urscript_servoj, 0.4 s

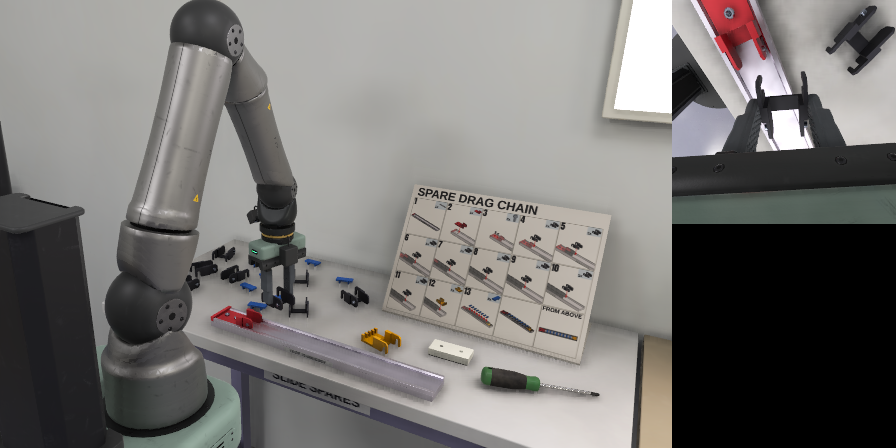R joints 11 15 17 132 -8 34 -60, 402 29 89, 0 0 -100, 95 -30 0, 42. Torso joints 531. Base. Camera -469 -567 603, 83 45 -32, 48 -88 2
servoj([0.1963, 0.2601, 0.3026, 2.2992, -0.1383, 0.5961, -1.0554])
rq_move(157)
set_torso([0.531])
set_base([0.000, 0.000, 0.0000])

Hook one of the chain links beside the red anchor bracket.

servoj([0.1767, 0.2646, 0.3588, 2.3573, -0.1822, 0.5420, -1.1858])
rq_move(180)
set_base([0.000, 0.000, 0.0004])
